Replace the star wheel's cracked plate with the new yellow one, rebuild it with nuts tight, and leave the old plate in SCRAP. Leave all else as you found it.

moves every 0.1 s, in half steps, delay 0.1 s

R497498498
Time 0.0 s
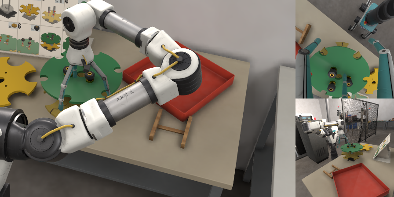C543 R457740503500600500401500514175t500404700i583548700m417548700e529669452

R497490498e511524502
R498476496e512546514
R498460496e512558523
R499454497e510562527
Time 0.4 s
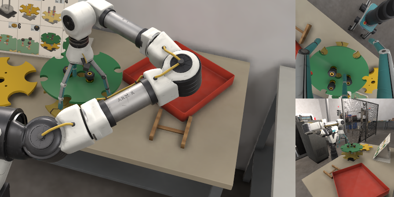C543 R457738503500600500401500514175t500404700i583548700m417548700e530671453

R498460499
Re499568525
R497490501
hold
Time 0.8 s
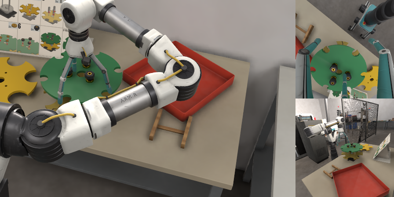C543 R457732503500600500401500514175t500404700i583548700m417548700e530679457

hold
hold
hold
hold
hold
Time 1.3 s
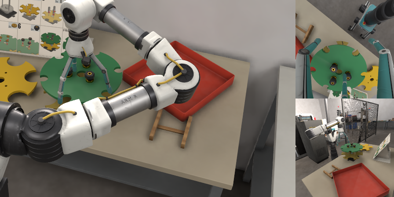C543 R457732503500600500401500514175t500404700i583548700m417548700e530684459

R493496496 B502498500
R488498493 B503496500
R485498491 B505494500
R481498484 B506493500
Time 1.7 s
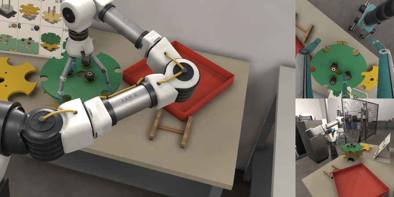C543 R457732503500600500401500514175t500404700i583548700m417548700e531684460

R475498483 B507492500
R472498481 B508491500
R467498478 B509490500
R464498478 B510489500
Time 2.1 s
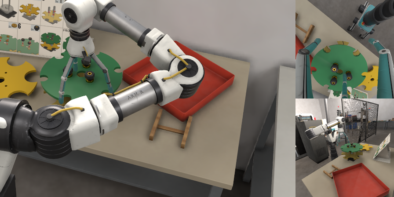C543 R458732503500600500401500514175t500404700i583548700m417548700e533684464

R463498476 B510488500
R463496476 B510488500
R465496477 B510489500
R465496477 B510490500
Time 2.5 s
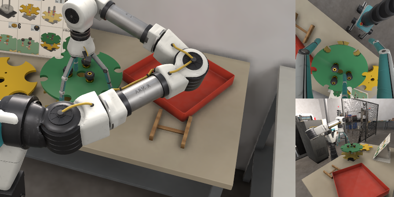C543 R458732503500600500401500514175t500404700i583548700m417548700e537683471

R466498479 B509490500
R467498480 B508491500
R474498482 B506493500
R477498484 B505494500
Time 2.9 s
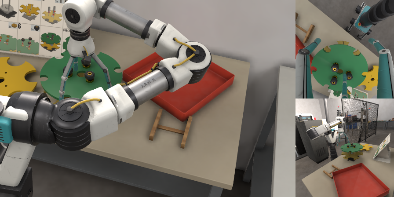C543 R458732503500600500401500514175t500404700i583548700m417548700e539682478

R479498488 B504495500
R486498492
hold
hold
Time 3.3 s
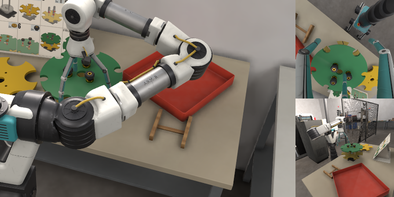C543 R458732503500600500401500514175t500404700i583548700m417548700e540681482

hold
hold
hold
R498484499e508486486
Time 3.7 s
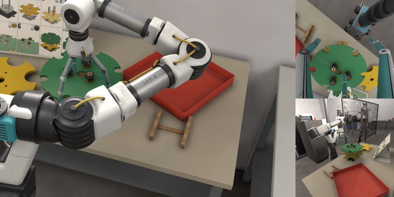C543 R457732503500600500401500514175t500404700i583548700m417548700e540681482

R495472504t500503500i498499500m502499500e504466486
R495466516t500508500i493496500m507496500
R492470528t500512500i490494500m510494500e496452488
R492476540t500511500i490495500m510495500e496454491
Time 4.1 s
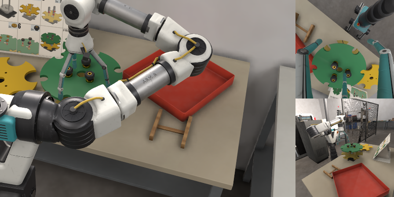C543 R457728504500600500401500514167t500410700i578545700m422545700e540677481

R491482546t500511500i491495500m509495500e490452494
R490486548t500511500i491495500m509495500
R492490549t500511500i491494500m509494500
R492494551t500511500i491494500m509494500
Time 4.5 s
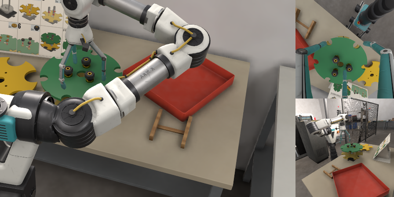C543 R456726512500600499401500514137t500426700i565538700m435538700e537669481

R491496550t500511500i491494500m509494500
R489496549t500511500i490495500m510495500
R491496550t500500499i499500500m501500500
R491498550t500512500i484491500m516491500
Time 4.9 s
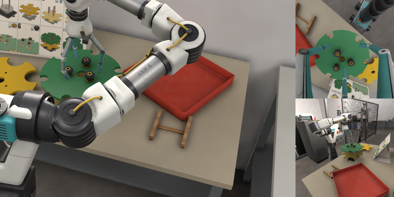C543 R455725520500600499401500514109t500440700i553531700m447531700e534669484

R492498549t500502500i498499500m502499500
R492500549t500503500i497498499m503498499
R490498548t500498500
R490500548
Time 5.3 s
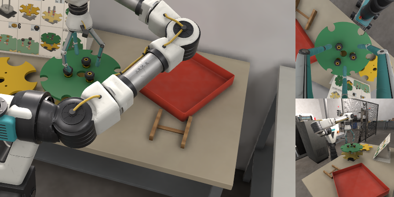C543 R454725528500600499401500514100t500443699i549528699m451528699e531669488

R490498543
R494498529
R496498514
hold
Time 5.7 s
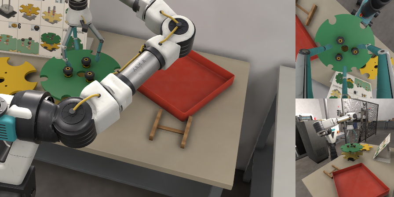C543 R453726535500600499401500514099t500444700i548528699m452528699e528669491

hold
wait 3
R495494497
hold
hold
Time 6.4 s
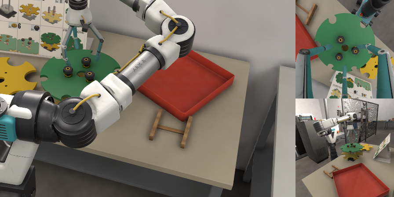C543 R453725535500600500401500514099t500444700i548528699m452528699e528669492

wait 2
R502500492501496498500t500505500i495497501m505497501
R507502488501490498500t500511500i490494501m510494501
R513504482500486500500t500512500i489494500m511494500
R514504480500482500500t500512500i490494500m510494500
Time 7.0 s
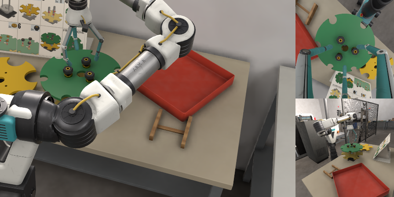C543 R454726534500600500401500511083t500452700i541524700m459524700e529669491

R514506480500480500500t500512500i489494500m511494500
R514506480500478500500t500512500i489494500m511494500
R514508480500478500500t500502500i498499500m502499500
R516508481500478500500t500510498i488493497m512493497
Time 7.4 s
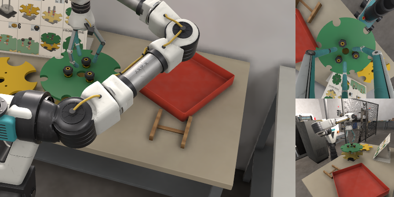C543 R456727532500600500400500502056t500466700i530517700m470517700e531671489

R513510482500480500500t500503500i497498500m503498500
R513510482500480500500t500507499i491495498m509495498
R512514484501478498500t500518495i479488493m521488493e519508481
R511516486501478498500t500500501i502501501m498501501
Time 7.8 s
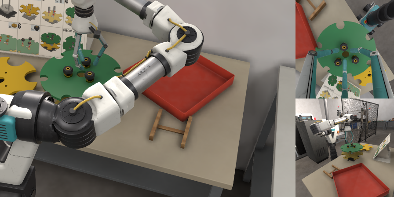C543 R459728529500600500401500490041t500472699i523513699m477513699e534673486

R507518488500478500500t500493502
R504520489500480500500t500489503
R502526492
R500532496500492500500
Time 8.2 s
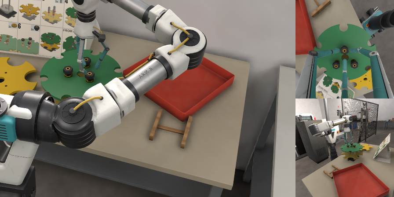C543 R460732527500600501402500478042t500472699i523514700m477514700e536674484

R499534497
R498532499t500503500i497498500m503498500
R498522499t500508500i492496500m508496500
Rt500503499i496498499m504498499
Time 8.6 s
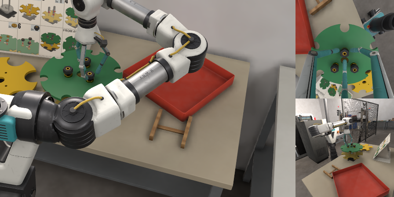C543 R461737527500600500403500474042t500473699i524514700m476514700e537677484

Rt500513496i483490494m517490494
Rt500504500i497498500m503498500
Rt500500501i498498500m502499500
Rt500512497i482490494m517490494
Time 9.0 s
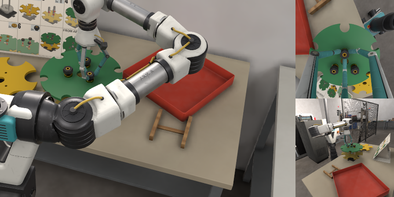C543 R461739527500600500403500474027t500479698i517510699m483510699e537677484

Rt500525490i467481484m533481484
Rt500530487i461478480m538478480
hold
Rt500528489
R497496498501474498500
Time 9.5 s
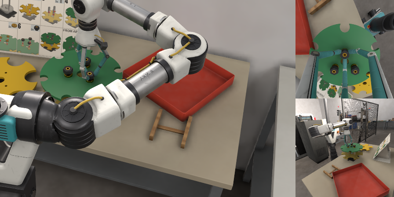C543 R461739527500600500403500474025t500481698i516510699m484510698e537677484

R497496498501428498500
R497496498501384498500
R497496498500360500500e503514499
R497496498500350500500
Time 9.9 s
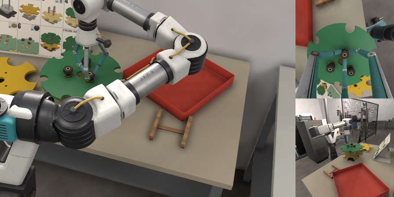C543 R461739527500600500416500446025t500481698i516510698m484509698e537679484

R497496498500346500500
R497496498501344498500e502516501
R497496498501344498500
R497496498502344501500e504514498
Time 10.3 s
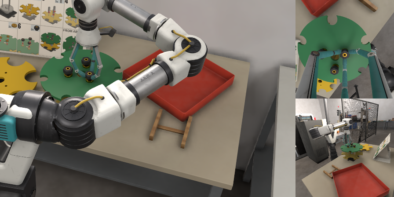C543 R461739527499600500484500401025t500481698i516510699m484509698e537681485

R497496498502344501500t500527489i463476480m538479480
R497496498502342501500
R497496498500342500500e503512499
R497496498500344500500
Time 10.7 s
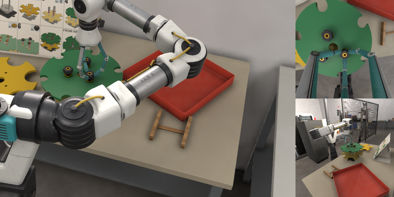C543 R461739527499600500565500424025t500481698i516510698m484510698e537683485

R497496498500344500500
R497496498502344501500
R497496498502344501500e500512500
R497496498500344500500
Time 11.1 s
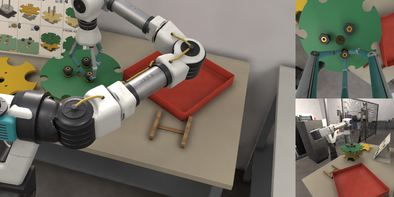C543 R461739527500600499600500500025t500481698i516510698m484510698e537685486

R497496498500344500500
R497496498500344500500e501508498
R497496498500344500500
R495496497500344500500e504488493
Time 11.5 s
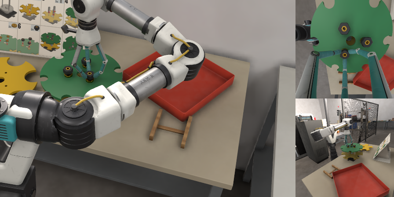C543 R461739527500600500564500576025t500481697i516510698m484510698e536687487

R497496498500344500500
R497496498500344500500e508494491
R497496498500342500500
R497496498498364499500t500514496i480488492m521489492
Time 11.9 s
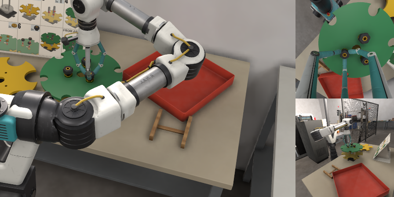C543 R461739527500600500483500599025t500481697i516510698m484509698e537685487

R497496498498404499500t500501500i500500501m500500501
R497496498498444499500t500499500i501500500m499501500
R497498498500474500500t500499500i501501500m499501500
Rt500499499i502500499m500501499
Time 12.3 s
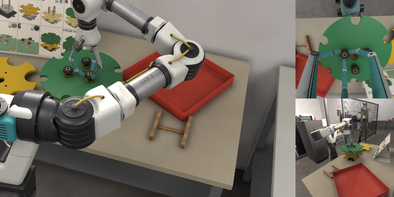C543 R461738527500600500429500571029t500479698i517511699m482510699e536686487

Rt500498500i502501500m499501500
Rt500494500i506502500m495504500
Rt500494501
R499498497500508500500t500496501
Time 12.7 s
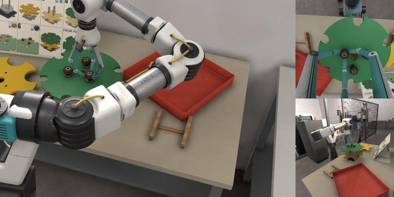C543 R461738527500600500426500568035t500476698i520512699m480512699e536687487

R499498497500550500500t500499501i502501500
R498498496500598500500i501501501e505488491
R497498498500634500500
R497496498500652500500
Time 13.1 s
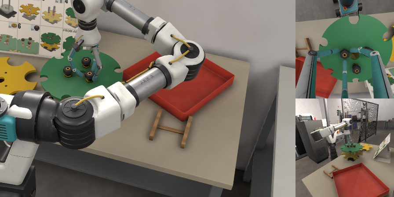C543 R461738527500600500443500582043t500472699i524514699m476514699e537686487

R498496499500658500500
R498498499500660500500e504492493
R498498499500662500500
R497498498500662500500
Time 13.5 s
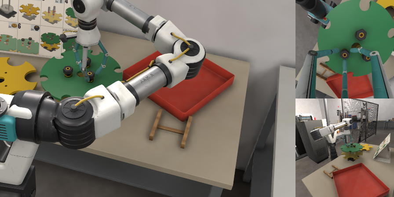C543 R461738527500600500535500594044t500472699i524514700m476514699e537684486

R498498499500662500500e506486490
R498498499500662500500
R499496497500662500500
R498496496500662500500
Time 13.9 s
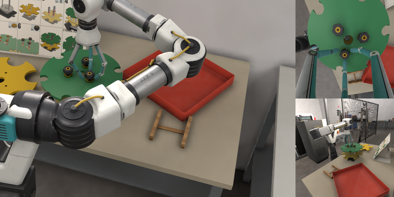C543 R461738527500600499591500541044t500472699i524514700m476514699e537682485

R497496498500660500500e507484488
R497498498500660500500
R498498499500662500500
R499498497500662500500
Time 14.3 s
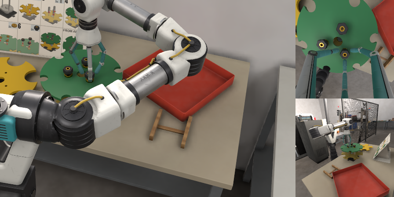C543 R461738527499600500589500454044t500472699i524514700m476514699e537679484

R499498497500662500500e502486492
R497498498500662500500
R497498498500662500500
R497498498500662500500
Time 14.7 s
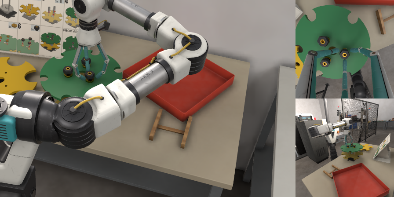C543 R461738527499600500519500402044t500472699i524514700m476514699e538677483

R498498499500662500500
R498498499498660499500t500502501i497498500m501499501e501480491
R497498498498660499500t500508501i492495500m506496501
R497496498500654500500t500510500i495497500m509494500
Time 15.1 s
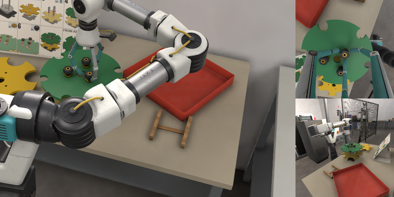C543 R461738527500600501435500424043t500472699i524514700m476514699e538675483

R497496498500622500500t500506500i495497500m505497500
R498498499500576500500t500503499i497498499m502499499
R499498497500496500500t500509497i489494496m510494496
R498498499500424500500t500516494i480490492m519488492e504510498
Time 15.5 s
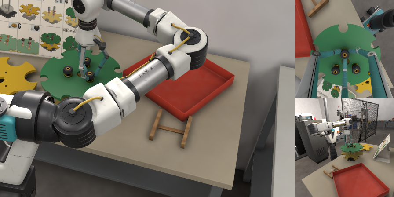C543 R461738527500600500401500485029t500479700i518510700m482511700e537672482

R497498498500374500500t500514496i482491494m516489494
R497496498500350500500t500513496i485490494m517490494
R497496498500342500500i485489494e504518500
R497496498500340500500t500514496i484489494m519491494
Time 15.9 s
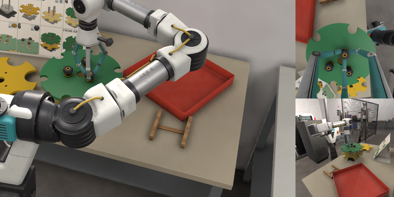C543 R461739527500600500422500437026t500481699i516510699m482509699e537674483

R497496498500340500500t500516495i482487493m521489492
R497496498500338500500t500513496i485490494m518491494
R497496498500338500500t500514496i484489494e505516499
R498496496502338501500t500513496i485490494
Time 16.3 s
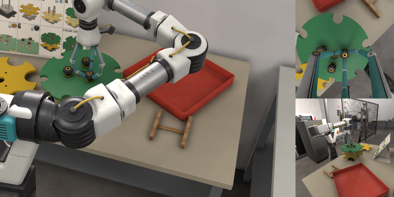C543 R461738527500600500500500400026t500481699i516510699m482509699e537677484

R498496496502338501500
R498496496500338500500t500515495i483488493m520490493
R498496496501340498500t500517494i480487492m522489492e502514501
R498496496501340498500t500519493i477486490m524488490
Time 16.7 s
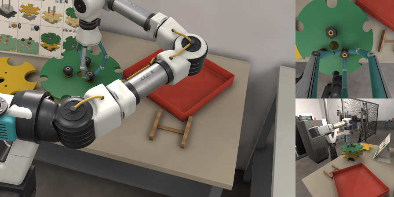C543 R461738527499600500578500438026t500481699i516509699m483509699e537680484

R498496496500338500500
R498496496500338500500i477486491e503512499
R499496497500338500500m523487491
R499496497500340500500
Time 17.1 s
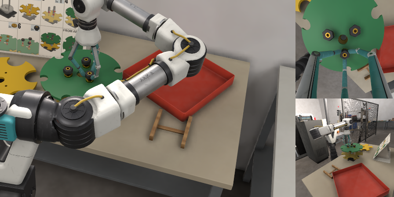C543 R461738527500600499597500522025t500481699i517509699m483510699e537682485

R499496497500340500500
R499496497500338500500e499514502
R499496497500338500500
R499496497500338500500
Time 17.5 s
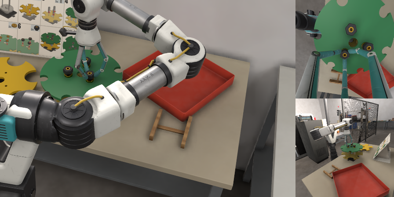C543 R461738527500600500544500590026t500481699i517510699m483510699e537684486

R498496499500340500500e504510498
R498496499500346500500t500514496i482489493m517490493
R498496499501378498500t500505499i494496498m506496498
R498496499501418498500t500499500i501500500m500501500
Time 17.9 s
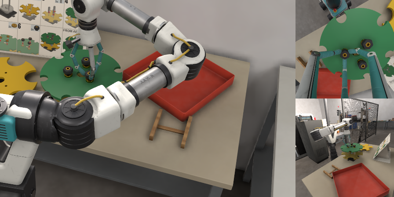C543 R461738527500600500458500591026t500481699i517510699m483510699e537685486

R498496499501456498500t500499500i501500500m499501500
Rt500498500i501500500m499501500
Rt500498500i502500500m498501500
Rt500494500i505502500m496503500
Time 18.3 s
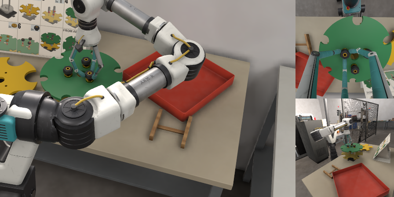C543 R461738527500600501428500570031t500479699i519512700m481511699e537686486

Rt500494500i506503500m495503500
hold
R497498498500508500500i502501500
R497498498500550500500
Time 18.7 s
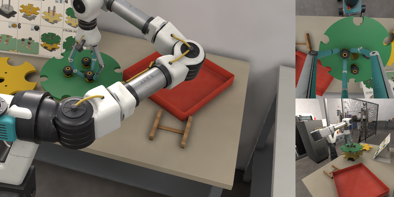C543 R461738527500600500428500569043t500473699i525514700m476514699e537686486

R497498498500598500500t500499500
R497498498500636500500e503492495
R497498498500652500500
R498496499500658500500
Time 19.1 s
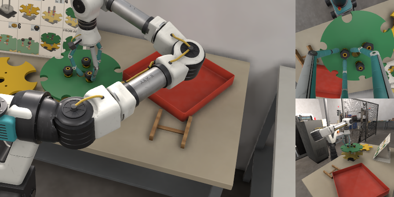C543 R461738527501600500462500593044t500472699i525514700m476514699e537686487

R499498497500660500500e505488491
R499498497500662500500
R497498498500662500500
R497498498500662500500e506486490
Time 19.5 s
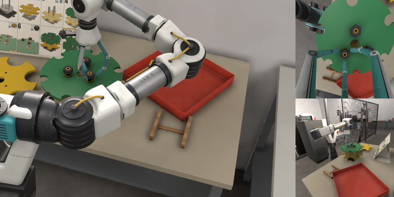C543 R461738527501600499548500588044t500472699i525514700m476514699e537683486

R497498498502662501500
R498496499502662501500
R498496496500660500500
R497498498500660500500e506486490
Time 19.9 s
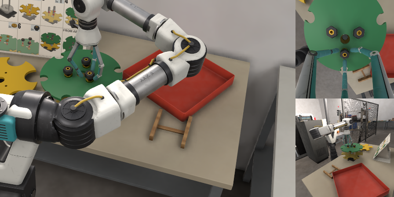C543 R461738527500600500600500506044t500472699i525514700m476514699e537681485

R497498498500662500500
R498498499500662500500
R498496499500662500500
R498498499500662500500e502486492
